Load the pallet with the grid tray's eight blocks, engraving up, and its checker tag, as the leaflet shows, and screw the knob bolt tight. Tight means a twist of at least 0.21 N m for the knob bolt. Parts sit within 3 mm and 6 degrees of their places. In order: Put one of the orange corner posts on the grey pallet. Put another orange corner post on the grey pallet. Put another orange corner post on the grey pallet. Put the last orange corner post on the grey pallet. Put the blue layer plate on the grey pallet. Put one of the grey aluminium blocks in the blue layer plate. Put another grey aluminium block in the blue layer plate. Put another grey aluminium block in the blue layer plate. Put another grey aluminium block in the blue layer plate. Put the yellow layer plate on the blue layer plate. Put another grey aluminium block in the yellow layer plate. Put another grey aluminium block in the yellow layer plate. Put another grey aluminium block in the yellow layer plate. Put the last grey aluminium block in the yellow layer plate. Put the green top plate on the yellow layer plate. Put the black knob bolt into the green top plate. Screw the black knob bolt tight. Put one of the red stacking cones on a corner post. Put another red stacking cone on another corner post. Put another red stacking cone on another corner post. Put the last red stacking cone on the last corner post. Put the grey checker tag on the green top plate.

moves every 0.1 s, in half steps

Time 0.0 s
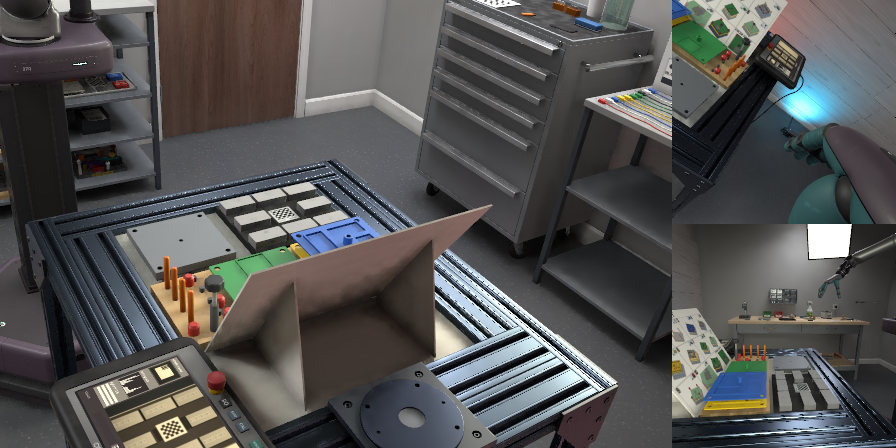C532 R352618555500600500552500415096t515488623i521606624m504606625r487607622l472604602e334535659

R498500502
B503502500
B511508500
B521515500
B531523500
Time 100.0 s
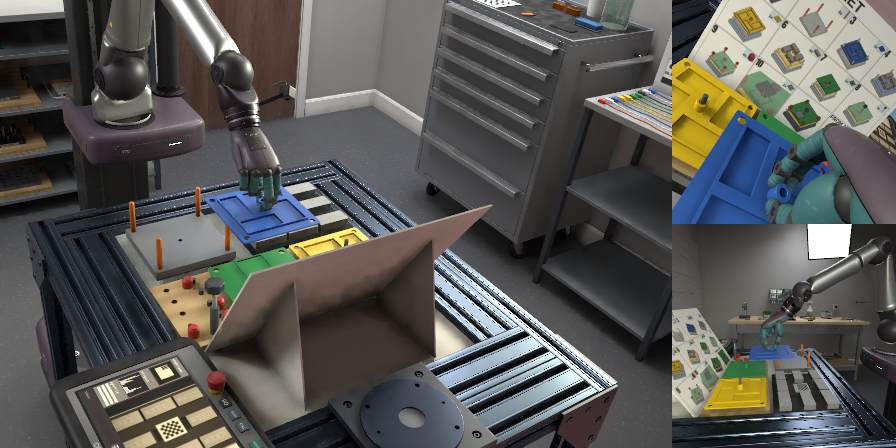C532 R482670528501600500549499413009t516534624i524557625m506559625r490543556l478542551e414577609

R416496508
R420494509500502500500
R420494511
R416496510502504500500
R415498512
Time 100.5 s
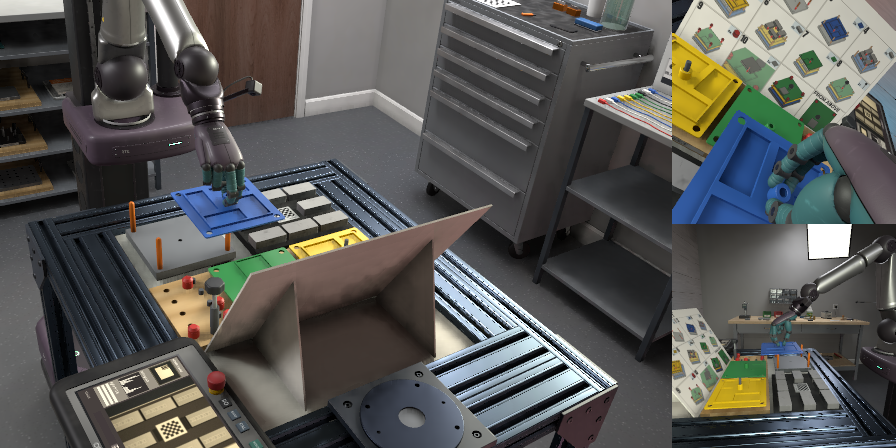C532 R465670529501600500548499412009t516534624i524557626m506559625r490543556l478542551e405573614

R415498512
R419500513500502500500
R426500510t501516495
R436504507
R449506507
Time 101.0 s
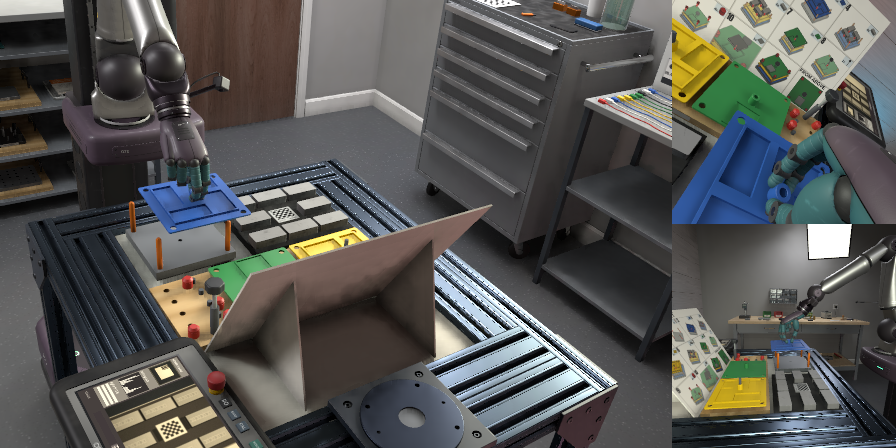C532 R451670531501600500547500412009t516534624i524557625m506559625r490543556l478542551e398572620

R459508506
R469510504
R477508503
R486506502
R492502501
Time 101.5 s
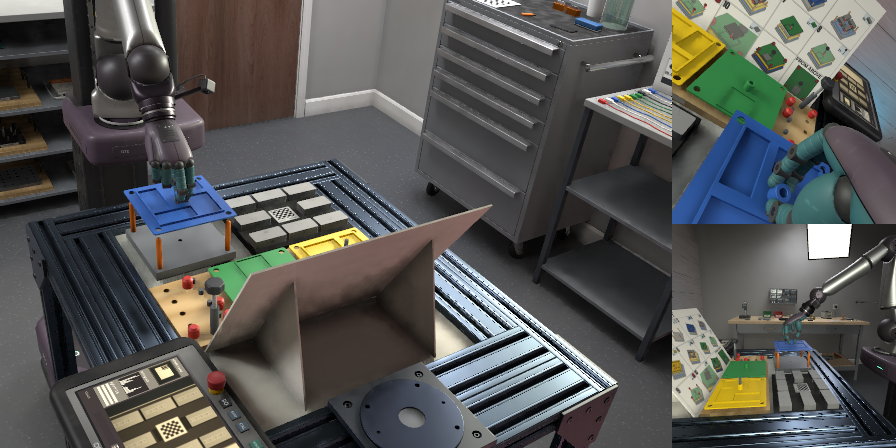C532 R444672532501600500547500412009t515534624i524557625m506559625r490543556l478542551e396571621

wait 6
R498500502
hold
hold
R498498502
hold
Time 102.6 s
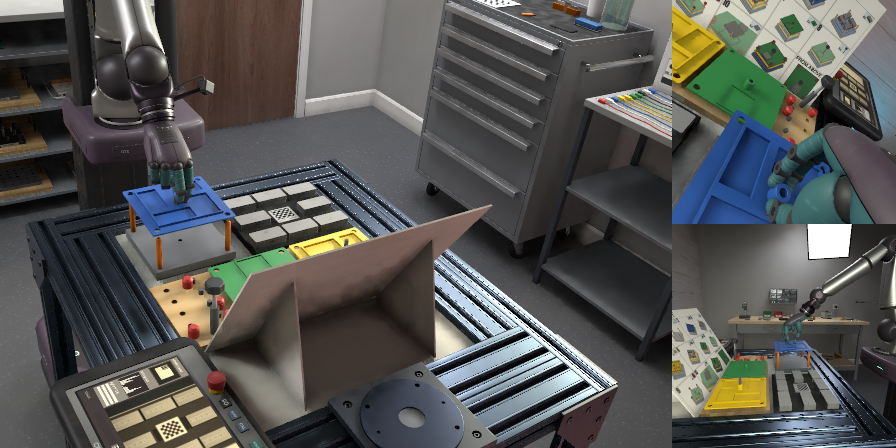C532 R444673532501600500547500412009t515534624i524557625m506559625r490543556l478542551e396571621

hold
R498498502500500498500
R498500500
R498502500498500498500
R498506500
R500508502
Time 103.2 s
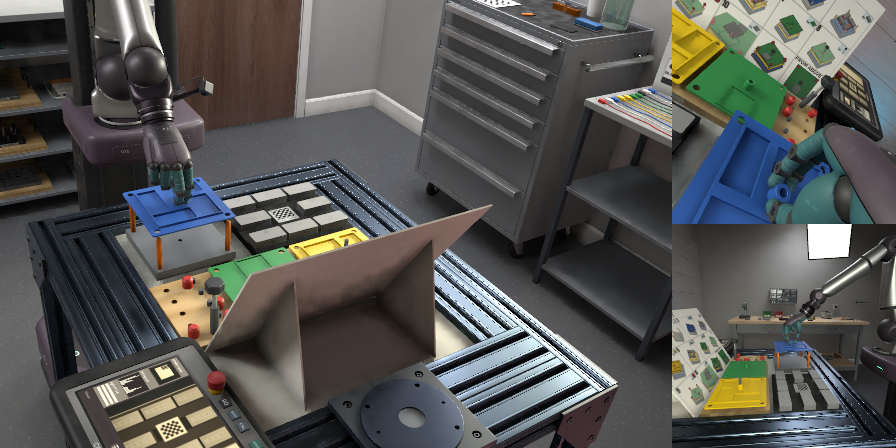C532 R444673532502600500547499412009t515534624i524557625m506559625r490543556l478542551e396571620

R500508502498500498500
R500508502
R500506502498498498500
R500506500
R498506500
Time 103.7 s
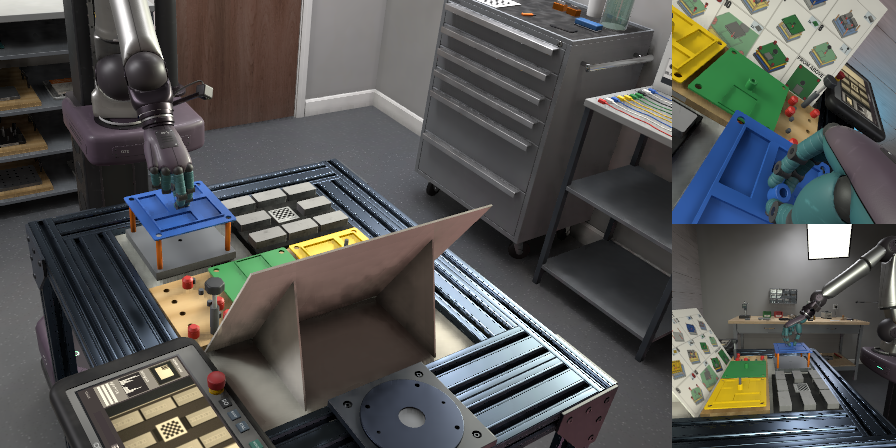C532 R444675532503600499547498412009t515534624i524557625m506559625r490543556l478542551e396572619

R498506500
R498506502
R498506502t500516495i499492497m499492497
R498506502
R498506502
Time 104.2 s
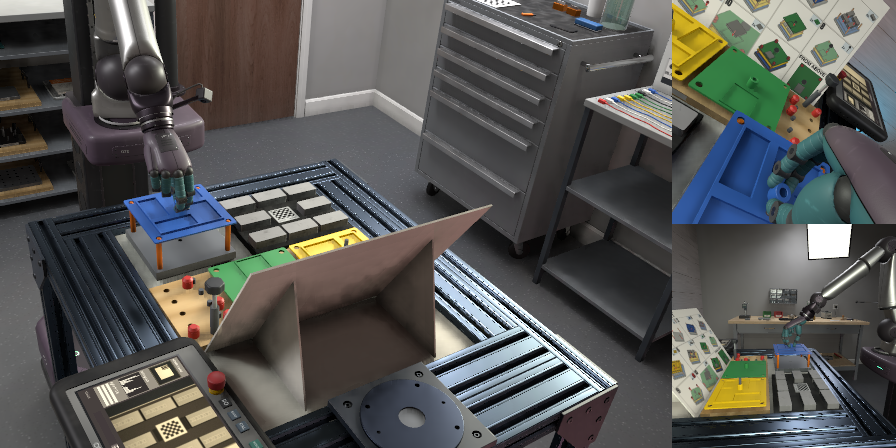C532 R444677532503600499548498412009t515534624i524556625m506559625r490543556l478542551e396572618

R498504502
R498504500
hold
hold
hold
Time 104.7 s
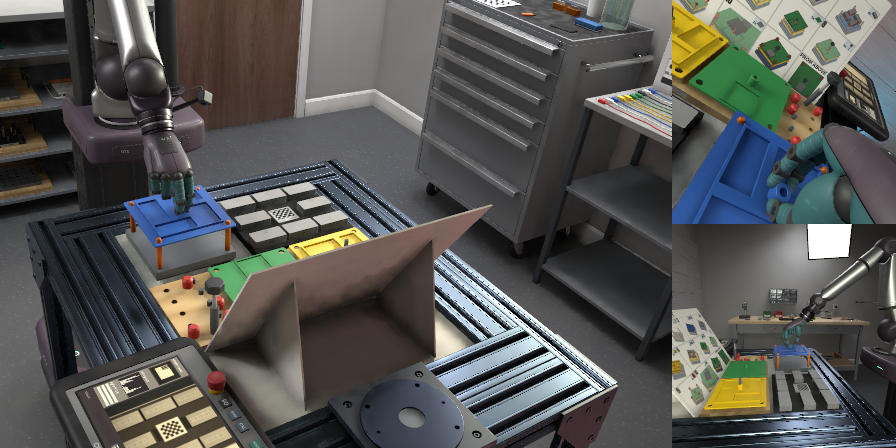C532 R444678532503600499547498412009t515534624i525556625m506559625r490543556l478542551e396572617

R498500502
hold
R498504502
R498506502
R497510504
R497514504
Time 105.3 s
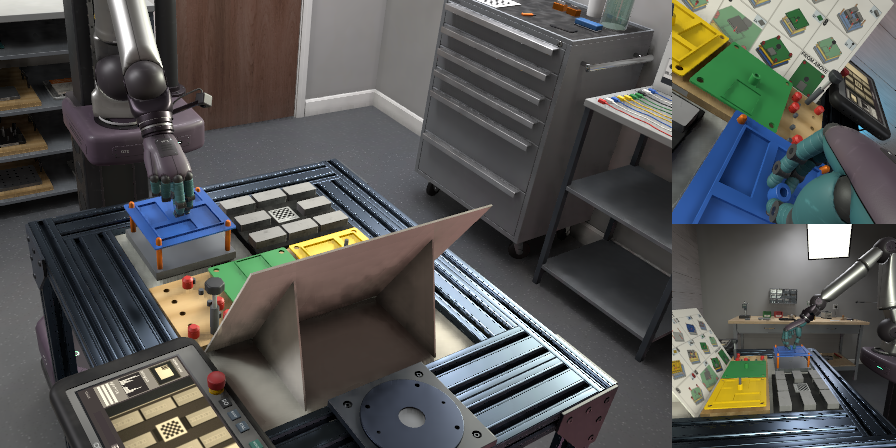C532 R444680532503600499548498412009t515534624i525556625m506559625r490543556l478542551e397572616

R500518502
R500520502
R500522502
R500524502
R500524500
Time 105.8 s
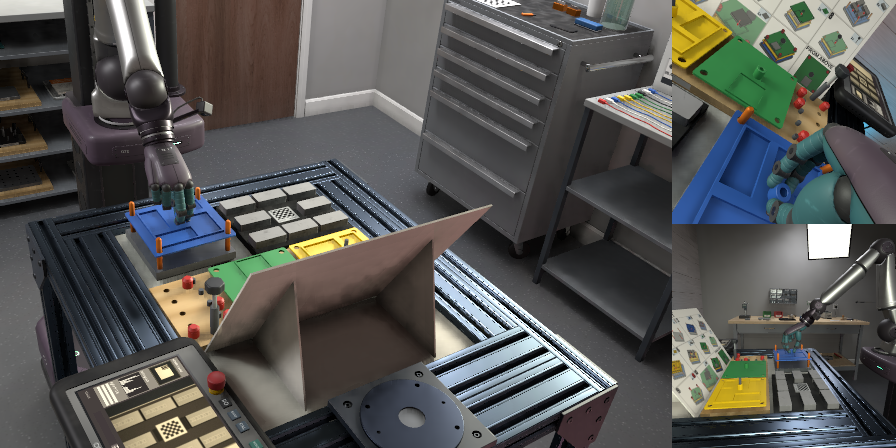C532 R444684532503600499547498412009t515534624i525556625m506559625r490543556l478542551e397573613

R500526500
R498526500
R498524500
R498522500
R498520502
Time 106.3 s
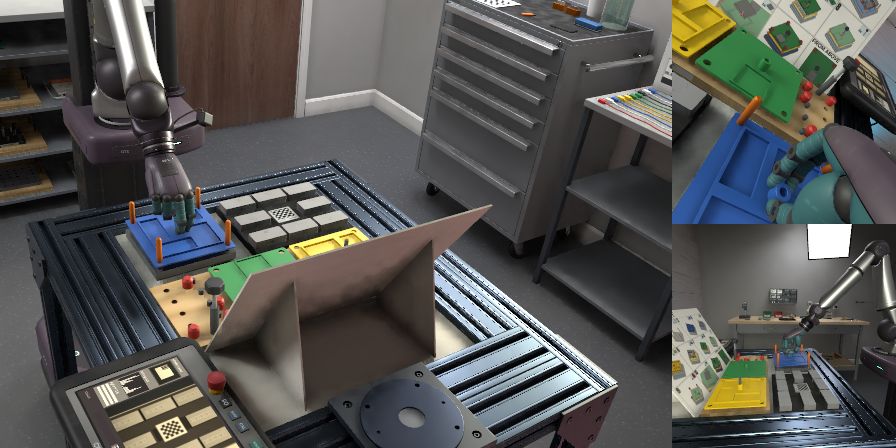C532 R444690532503600499547498412008t515534624i525556625m506559625r490543556l478542551e398574608

R498516502
R498512502
R498510502
R496508501
hold
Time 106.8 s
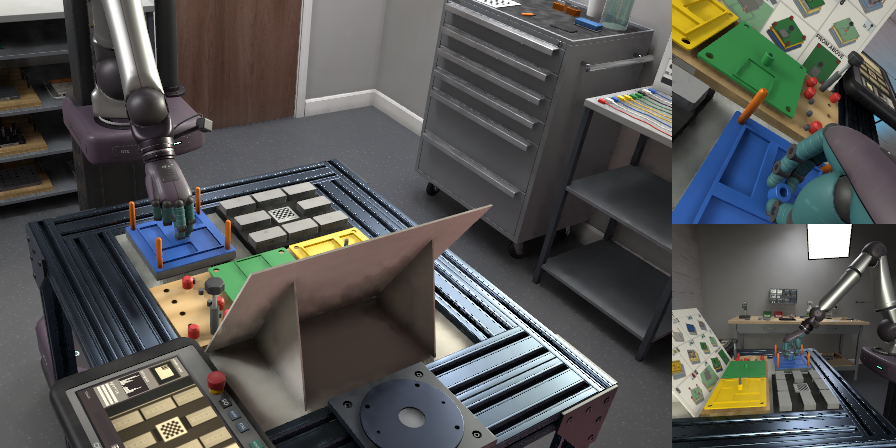C532 R444692532503600499547498412008t515534624i525556625m506559625r490543556l478542551e398575606

hold
R498500502
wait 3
Rt501508498i499496499m500496498
Rt500499500i500499500m500499500
R497500504t500498500i500502500m500502500
Rt500496500i500504500m500504500
Rt500490500i500513500m500511500r500499502l500499501
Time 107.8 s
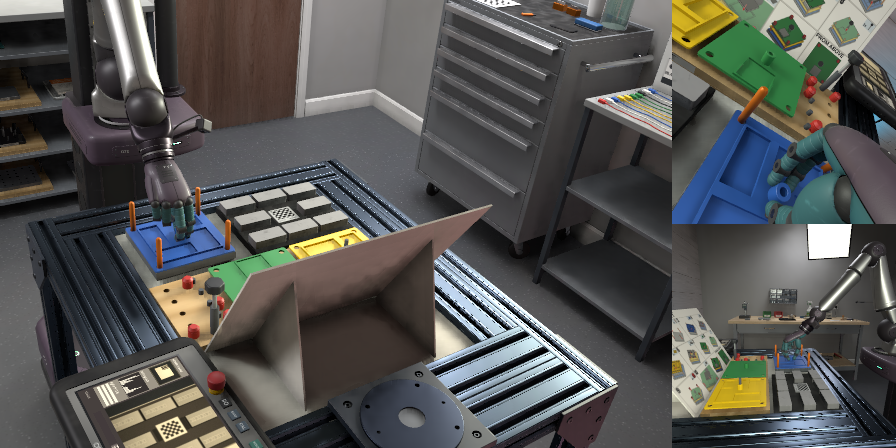C532 R444693532503600499547498412014t515532624i525559626m506562626r490543556l478542551e398575605

Rt500480500i501522499m500520499r500497503l501497503
Rt500478499i499518499m500515499r500498506l500498505
Rt500488500i499509500m501508500r500499504
Rt500499500m501500500r500500503l500500503
Rt500504500r500501504l500501503
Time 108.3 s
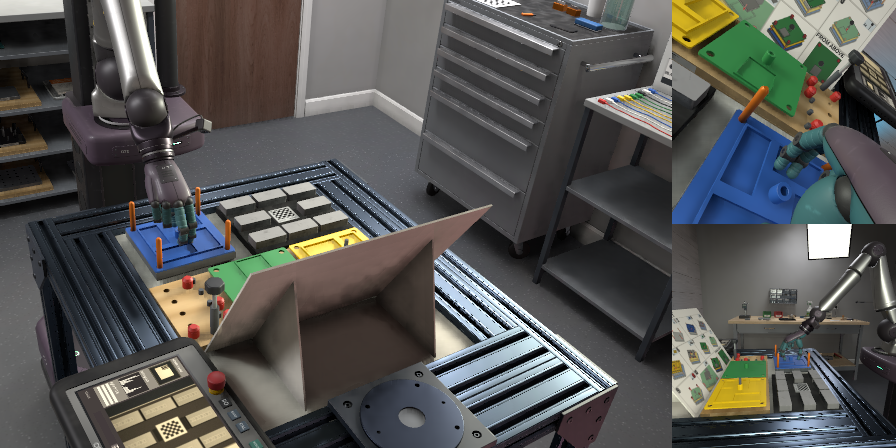C532 R444693532503600499548498412050t515513624i524578626m506578625r490541562l478539556e398575605

Rt500504500m500499500
Rr500500502l501500502
Rr500499502l501499502
Rl500500501
Rl500500501
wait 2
R500494500
R500488500
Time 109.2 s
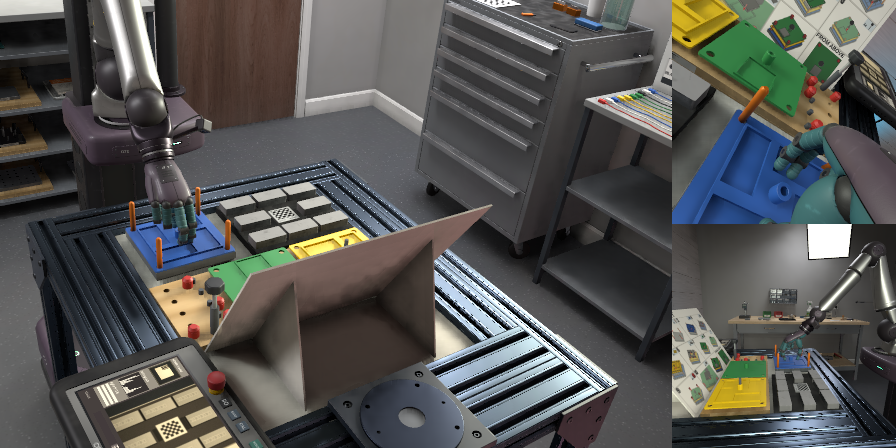C532 R444693532503600499548498412047t515516624i524578626m506577625r490540566l479539559e398575605

R500478502
R498470502
R498462502
R500454500
R502450500
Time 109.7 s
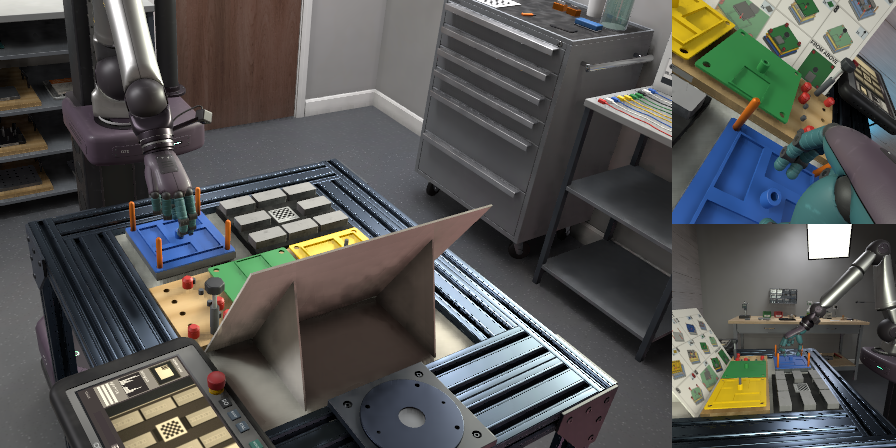C532 R444687532503600499547498412047t515516624i524578626m506577625r490540566l479539559e397574610

R505450505
R516456512
R528460518
R542468528
R553474536500498502500
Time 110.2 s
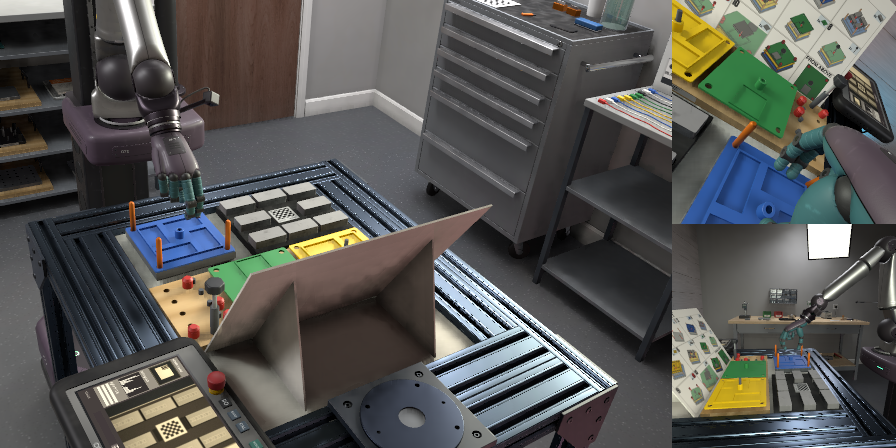C532 R448678534503600499547498412047t515516624i524578626m506577625r490540566l479539559e398572618

R565484544500496502500
R572490547500494502500
R576496549502494502500
R576500551502494502500
R571504553502494502500
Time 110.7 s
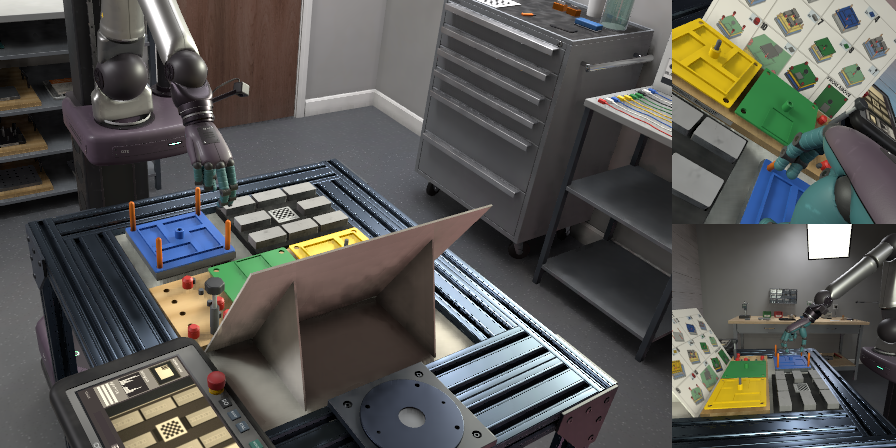C532 R462677543501600500551499414047t515516624i524578626m506577625r490540566l479539559e403572622

R568508550500494502500
R557514542500496502500
R546522533
R533530523
R526536518
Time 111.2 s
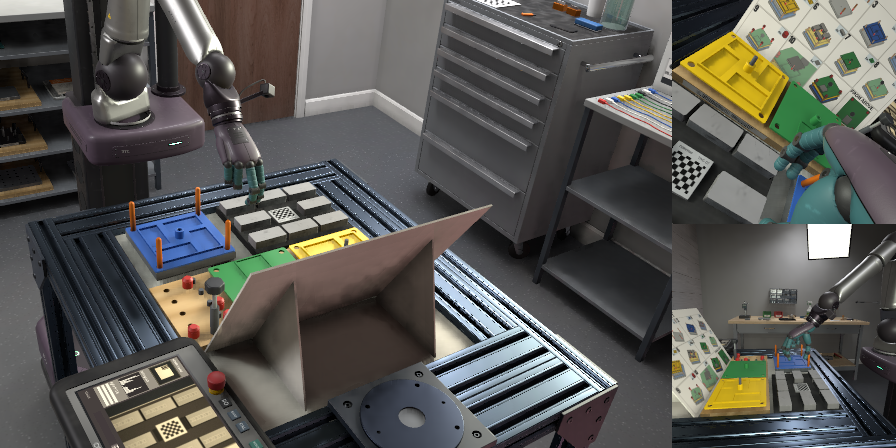C532 R474680551500600500553500415047t515516624i524578626m506577625r490540566l479539559e410573623

R520536513
R516532512
R511524510
R507516507
hold
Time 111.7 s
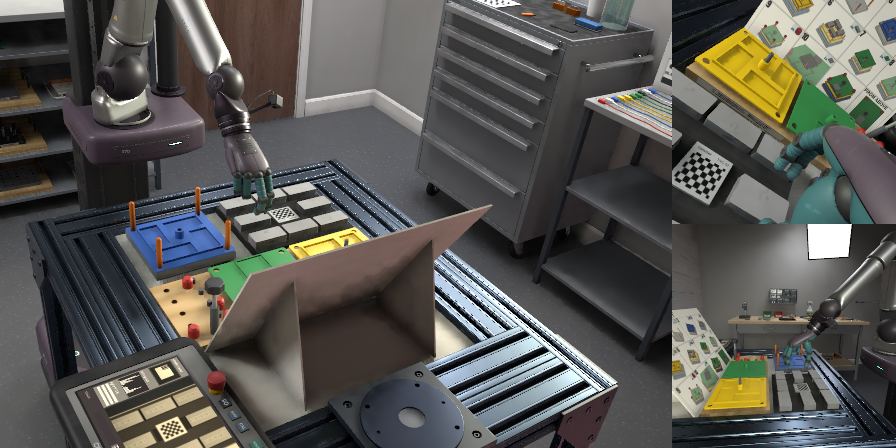C532 R478686553500600500553500415047t515516624i524578626m506577625r490540566l479539559e416574622

hold
R498500502
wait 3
R498500502
R498504502
R498510500
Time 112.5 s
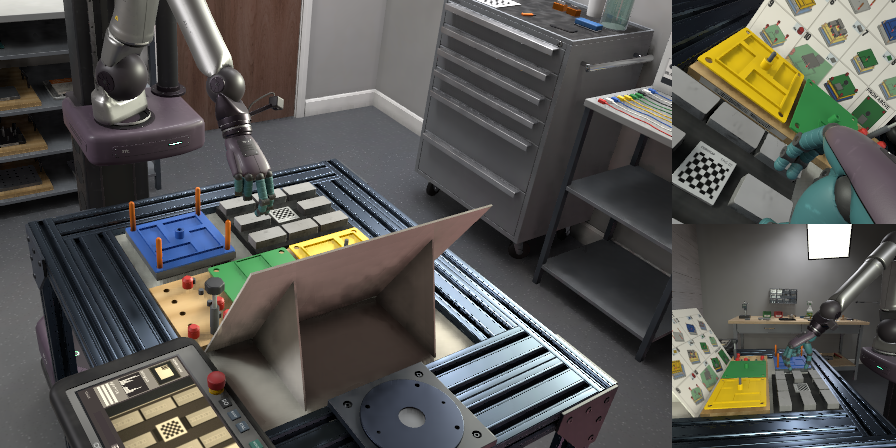C532 R478687553500600500553500415047t515516624i524578626m506577625r490540566l479539559e417574622

R498514500
R496518499
R496520499500498500500
R496520499
R498522502
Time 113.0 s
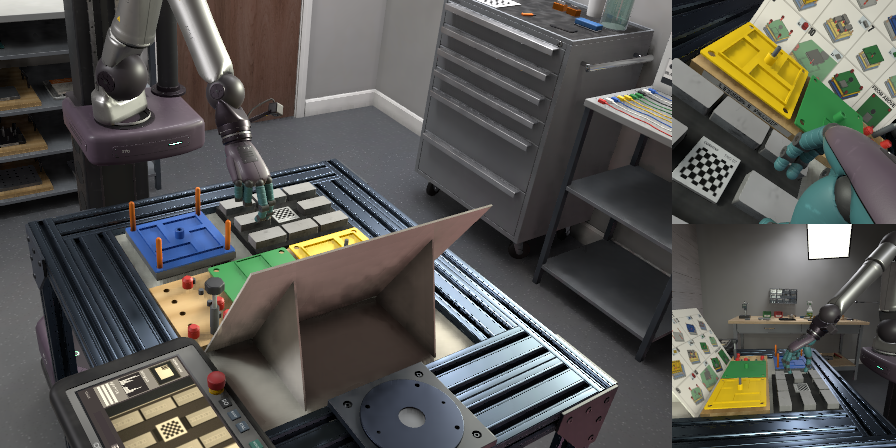C532 R478691553500600500553500415047t515516624i524578626m506577625r490540566l479539559e420576621

R498522502
R498522502
R496518501
R496516501
R496512501
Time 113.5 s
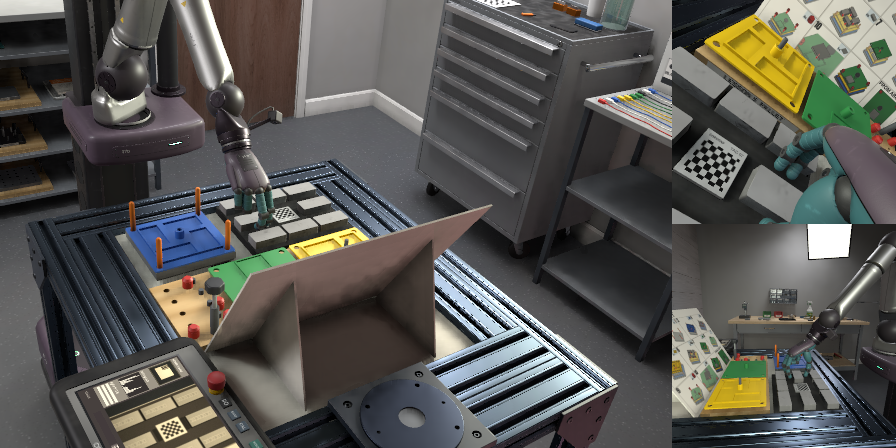C532 R478695553500600500554500416047t515516624i524578626m506577625r490540566l479539559e424577621

R496508501
hold
hold
hold
Rt500505500i500494500m500495500
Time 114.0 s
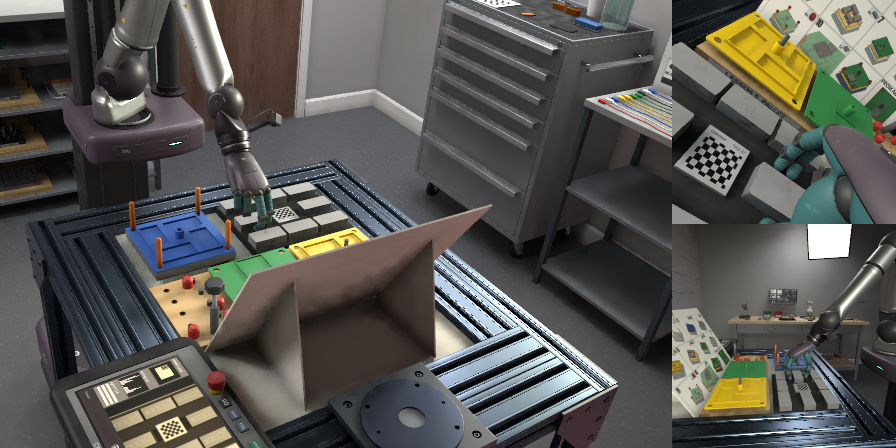C532 R478696554500600500553500415046t515516624i524577626m506577625r490540566l479539559e425578621

hold
Ri500494500m500495500
Rt500504500i500494500m500495500
Ri500494500m500495500
Rt500503500i499498499m500495500
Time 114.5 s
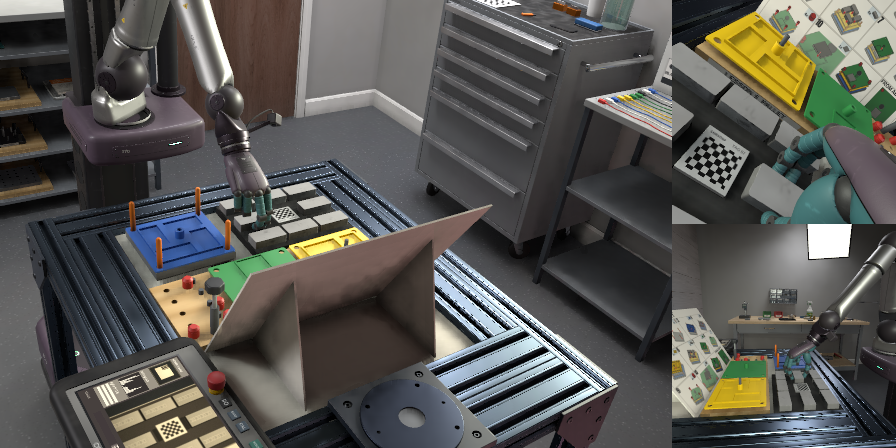C532 R478696553500600500553500415033t515522624i524569626m506569625r490540566l479539559e425578621

Rt500501500m500498500
Rt500510498i499494498m500496498r500500499l500500499
Rt501520495i499488498m500491497r500500497l500500497
Rt502528491i499484496m499487494l501500497
Rm499487495r500500497
Rt503528491i498485496m499487495r500500497l501501498
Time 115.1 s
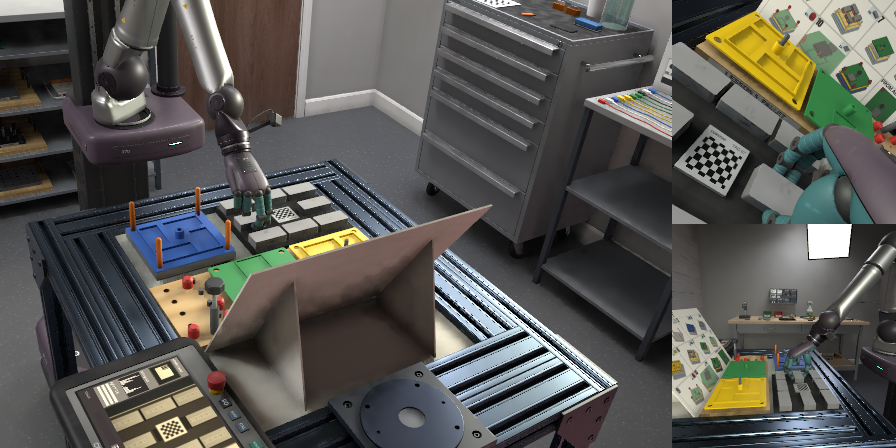C532 R478696553500600500553500415029t515524624i524567625m506567625r490540563l479539557e425578621

Rl500500498
Rr500500497l500500498
Rr500500497l500500498
hold
Rr500501497l500501498
hold
R498498502
Rr499501499l500501499
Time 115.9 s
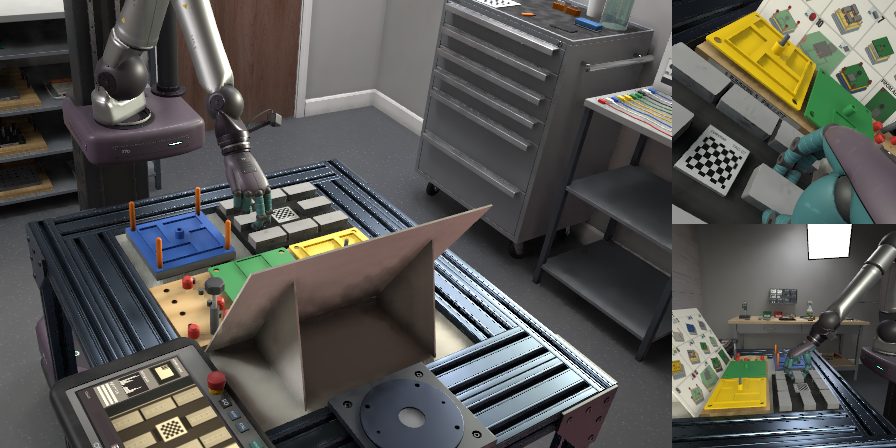C532 R478696554500600500553500416028t515524624i524567625m506567625r490541557l479541552e425578621

R497492504
R497488504
R497482504i498484495r500502499
R497478504
R496472501
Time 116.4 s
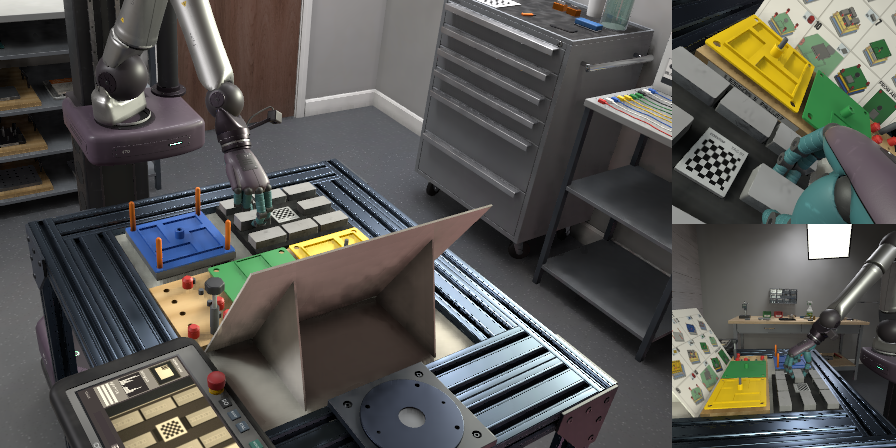C532 R478695554500600500553500416028t515524624i524568626m506568625r490542556l478542551e424577622

R496466501
R498460498e458486494
R498454498
R496446497
R494440497
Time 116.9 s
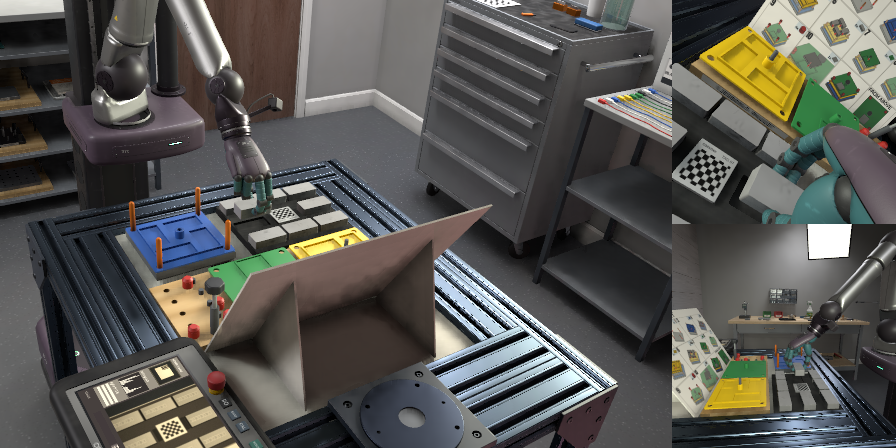C532 R478688554500600500553500415028t515524624i524567625m506567625r490543556l478542551e416574621

R490434497
R490432499502500500500
R490434499
R492440501
R492452501
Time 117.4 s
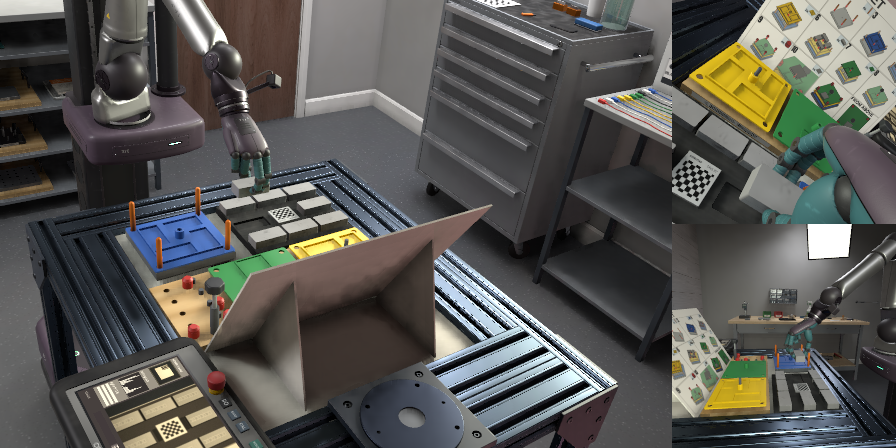C532 R476674553500600500553500415028t515524624i524567625m506567625r490543556l478542551e406572624

R494466499
R494480499
hold
hold
hold
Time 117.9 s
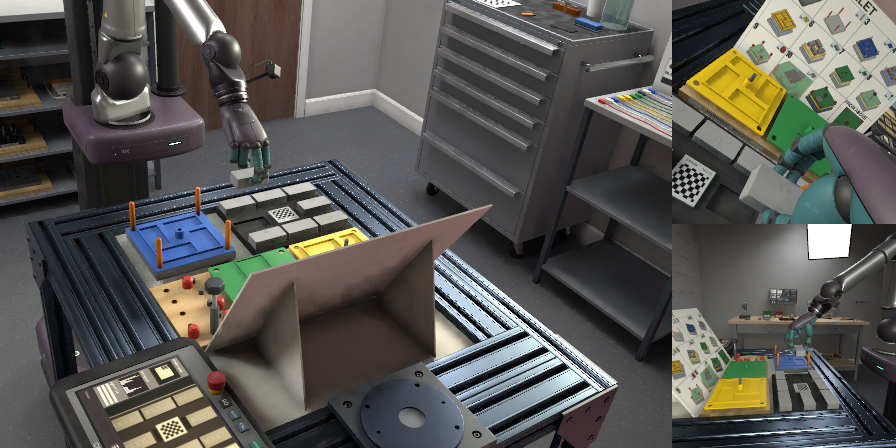C532 R476670553500600501553501415028t515524624i524567625m506567625r490543556l478542551e404571626

hold
R496496501500498502500
R496494499501496506500
R494490499502492514500
R490486497505490523500
R488480496506486529500
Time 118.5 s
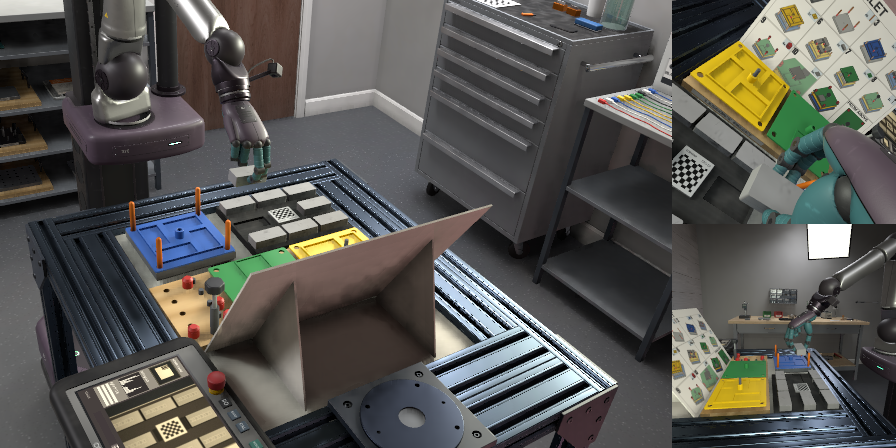C532 R475669553491600502557507418028t515524624i524567625m506567625r490543556l478542551e404571625

R487478494507482533500
R487476494507480537500
R485478494509480540500
R485480494509480540500
R485480494509480540500
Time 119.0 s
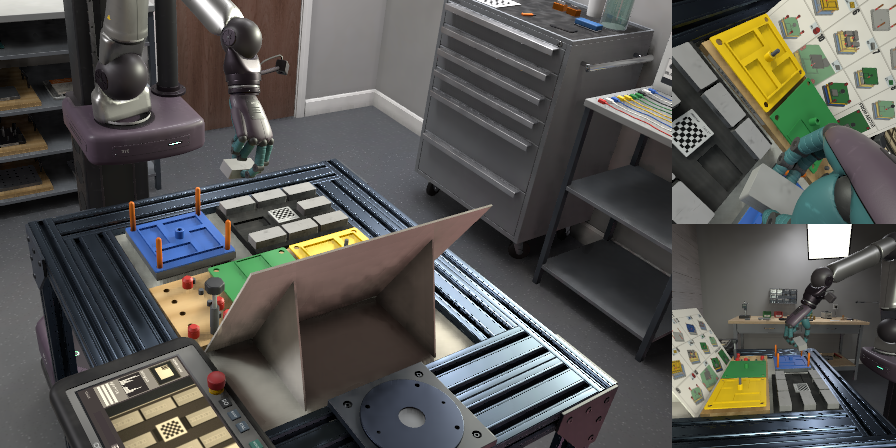C532 R471665552468595504562524426028t515524624i524567625m506567625r490543556l478542551e408572621

R483480494509480540500
R483478494507480539500
R482478495507480539500
R484478496509482538500i498483495m500488496
R484480496509482540500
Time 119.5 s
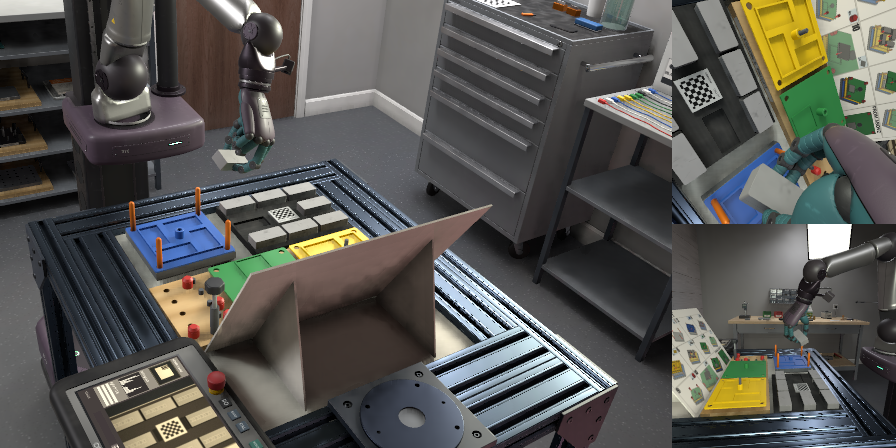C532 R467660550441581503562547437028t515524624i524567625m506568625r490543556l478542551e414574617

R486482496509480540500
R484482496509480540500
R485482494509480540500
R483480494509480540500
R485480494509480540500
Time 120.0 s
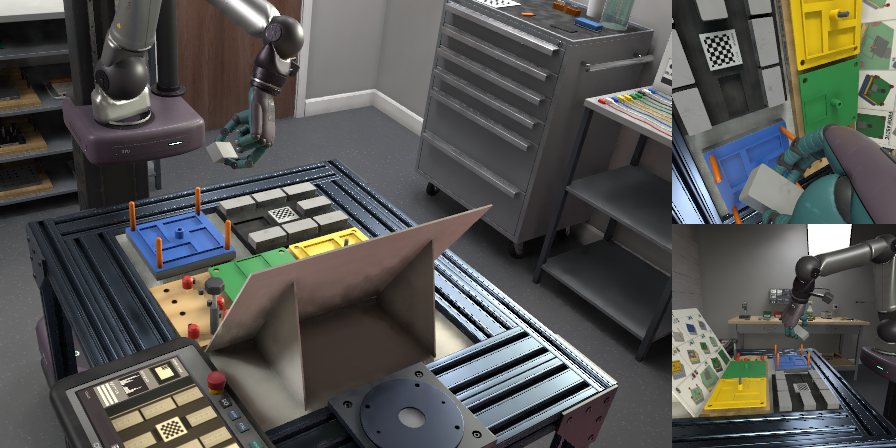C532 R464657549423564498555565448028t515524624i524567626m507568625r490543556l478542551e421577613

R484480496509480540500
R482482495507480539500
R480482497507480539500
R480482497507480537500
R480484497507482535500
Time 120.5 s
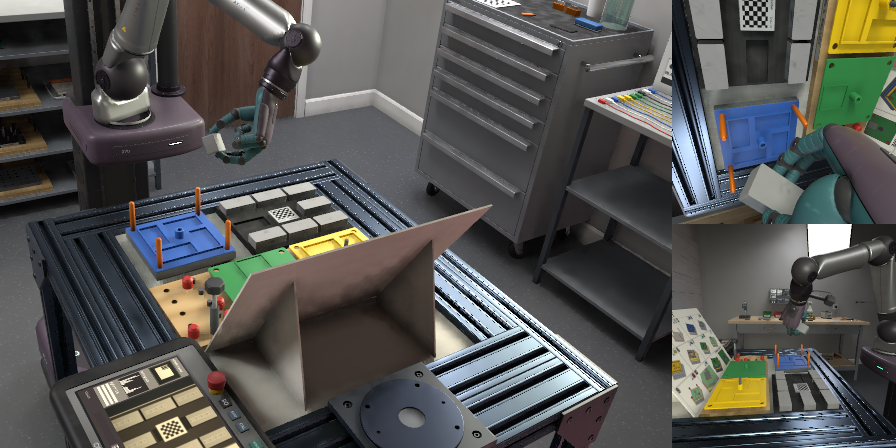C532 R460652547409539488540582460028t515524624i524567626m507568625r490543556l478542551e426580610

R482488497508484531500
R488490498507488525500
R492494501503492519500
hold
R496496501
